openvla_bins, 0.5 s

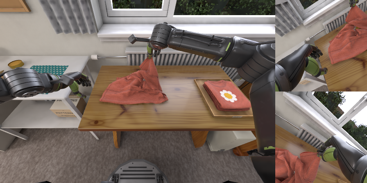R 69 -200 586, 0 43 90, 3 -90 43, 0, tips 16 40 125, 22 51 126, 8 51 126, -13 47 121, -28 49 109. L -244 -8 501, 21 53 82, -4 84 -54, 50, tips 15 -14 124, 21 -79 125, 4 -80 125, -13 -80 122, -28 -82 109. Base. Head 0 49. Camera 512, 0 -66 -75

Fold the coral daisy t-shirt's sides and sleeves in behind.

161 94 84 155 127 126 0 128 128 128 128 128 128 128 128 128 128 128 128 128 128 128 126 113 129 130 143 115 134 128 128 128 128 128 128 128 128 128 128 128 128 128 128 128 128 128 128 128 128
